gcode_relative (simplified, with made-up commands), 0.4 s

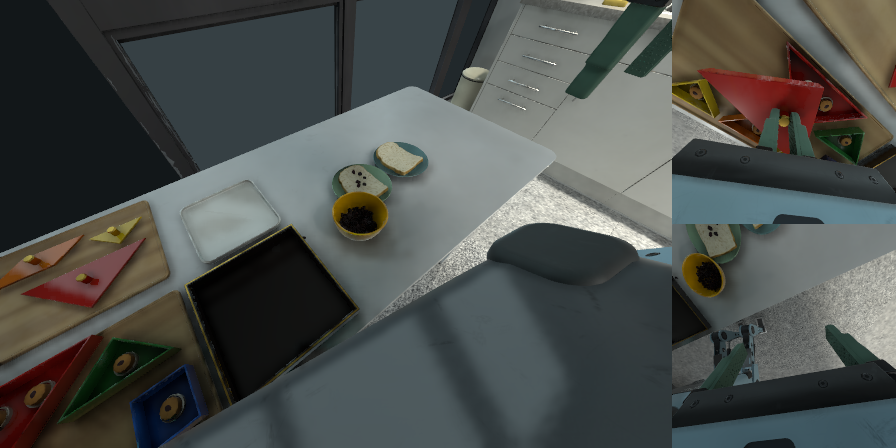R 323 -447 332, 0 0 -100, 0 -100 0, 110. L 349 440 112, 1 1 -100, 59 -81 0, 15. Base. Camera 212 -33 439, 52 -26 -81, -45 -89 0

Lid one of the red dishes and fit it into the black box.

T2 G91 G1 X1.7 Y-95.1 Z1.5 A-0.3 B0.2 C-21.0 S0.4
